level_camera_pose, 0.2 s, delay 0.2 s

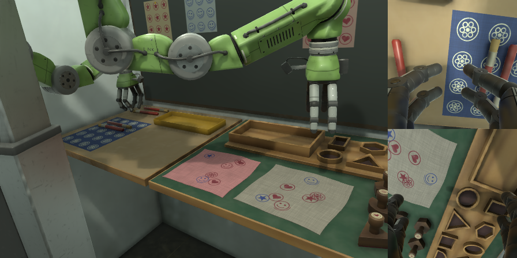R 282 250 666, 0 100 0, 28 0 96, 126, tips 18 -74 147, 18 74 147, -18 74 147, -18 -74 147. L -304 328 1206, 0 100 0, -55 0 -83, 27, tips 19 22 147, 18 -22 147, -18 -22 147, -18 21 146. Base. Camera 398, -4 35 93, 100 10 0
R571563416500600500528500596126t500500500i500500500m500500500r500500500 L424582552500600500445500417027t500500500i500500500m500500500r500500500 B500500500

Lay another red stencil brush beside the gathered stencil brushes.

Lm500501500 B581500501
